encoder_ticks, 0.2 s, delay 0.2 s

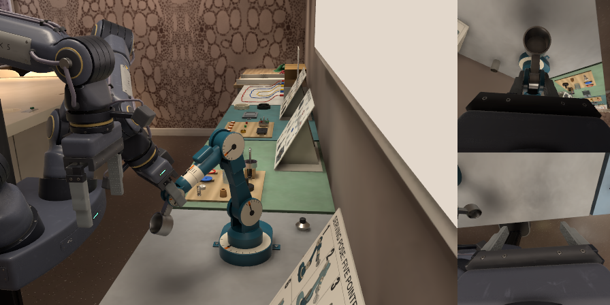R joints -9 7 -19 93 -18 77 -6, 407 -343 1167, 0 0 -100, 0 -100 0, 110. L joints -43 55 13 81 -55 80 -57, 450 -82 1064, 36 40 -85, -72 69 2, 35. Torso joints 593. Base. Camera 708 -935 1443, -15 94 -30, 99 15 -3
1944,2130,1833,3110,1845,2924,1980,110,1555,2673,2196,2973,1424,2961,1398,35,593,0,0,2048

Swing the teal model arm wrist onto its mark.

1944,2131,1833,3109,1845,2924,1980,110,1555,2681,2193,2978,1427,2959,1407,69,593,0,0,2048
